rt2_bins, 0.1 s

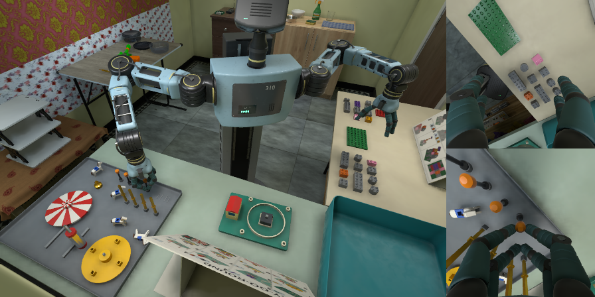R 238 -452 854, 1 0 -100, -23 97 0, 11, tips 18 -14 131, 19 14 131, -19 7 130, -19 -6 130. L 168 504 977, 0 -1 -100, 92 39 0, 112, tips 19 66 131, 19 -66 131, -19 -66 131, -19 66 131. Base. Camera 838 -254 1575, -72 12 -69, 16 99 1

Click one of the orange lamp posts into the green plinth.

0 128 128 133 128 128 128 255 128 128 128 128 128 128 128 128 128 128 128 128 128 128 128 128 128 128 0 128 128 128 128 128 128 128 128 128 128 128 128 128 128 128
